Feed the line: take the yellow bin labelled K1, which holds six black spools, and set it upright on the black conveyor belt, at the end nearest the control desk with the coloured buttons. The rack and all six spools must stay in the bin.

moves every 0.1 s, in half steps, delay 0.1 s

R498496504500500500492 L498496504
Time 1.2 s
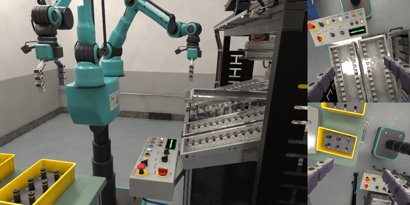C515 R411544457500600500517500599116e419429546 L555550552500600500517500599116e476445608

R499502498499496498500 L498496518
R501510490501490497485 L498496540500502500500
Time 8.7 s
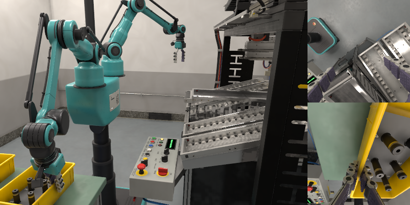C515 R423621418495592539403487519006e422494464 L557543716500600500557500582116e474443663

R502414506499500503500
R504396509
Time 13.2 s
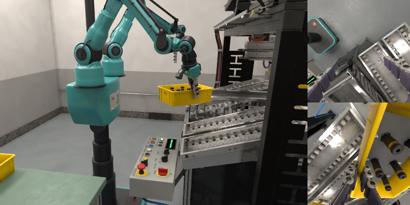C515 R558563524525593528455486588006e465443533 L557544717500600499557500582116e474442663

R592484614504526499500
R587486615504526499500
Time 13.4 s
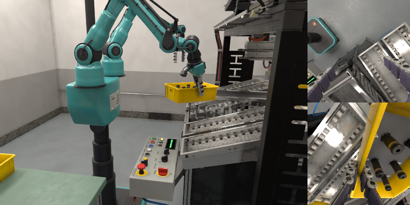C515 R566562533527593526461486591006e468444537 L557544717500600499557500582116e474442663

R583488615504526499500
R581490616504526499500
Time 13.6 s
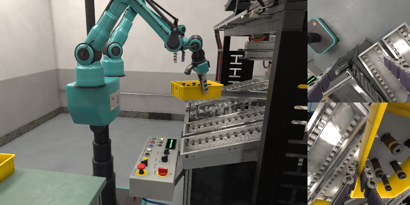C515 R574562543529593524469486594006e470446541 L557544717500600499557500582116e474442663

R580490618503526498500
R579492620503526498500 L496496498
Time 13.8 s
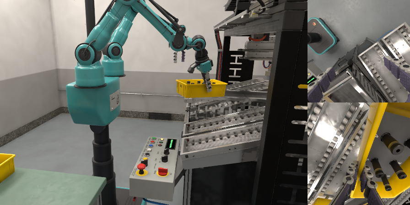C515 R580562553531593521476486596006e473448546 L557544717500600499557500582116e474442663

R576494623504526499500
R574496624504526499500
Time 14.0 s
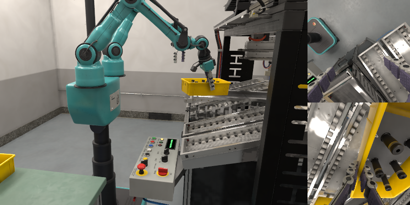C515 R587562563533593518483487598006e477450550 L557544717500600499557500582116e474442663

R570498624504526499500
R568498625503526498500
